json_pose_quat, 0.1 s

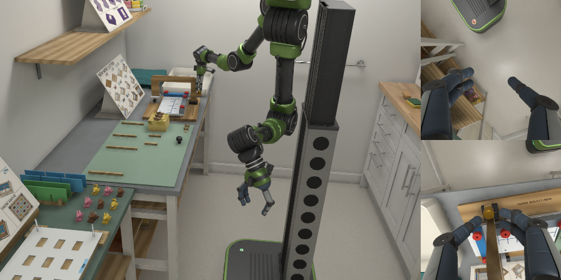R 471 -716 128, 8 3 -100, 2 100 3, 30, tips 0 -24 146, 12 23 147, -12 23 147. L 139 489 166, 0 -6 -100, -78 62 -4, 59, tips 0 39 145, 12 -37 147, -12 -38 146. Base. Camera 202 1553 949, 8 -89 -46, -99 -10 3
{"right": {"position": [0.471, -0.716, 0.128], "rotation": [0.037, 0.012, 0.999, 0.016], "gripper": 0.030, "thumb": [0.000, -0.024, 0.146], "index": [0.012, 0.023, 0.147], "middle": [-0.012, 0.023, 0.147]}, "left": {"position": [0.139, 0.489, 0.166], "rotation": [0.013, 0.436, -0.900, 0.026], "gripper": 0.059, "thumb": [0.000, 0.039, 0.145], "index": [0.012, -0.037, 0.147], "middle": [-0.012, -0.038, 0.146]}, "base": [0.000, 0.000, 0.000]}

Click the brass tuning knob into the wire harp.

{"right": {"position": [0.471, -0.723, 0.112], "rotation": [0.029, 0.012, 0.999, 0.018], "middle": [-0.012, 0.024, 0.147]}, "left": {"position": [0.140, 0.488, 0.166], "index": [0.012, -0.038, 0.147], "middle": [-0.012, -0.037, 0.146]}}
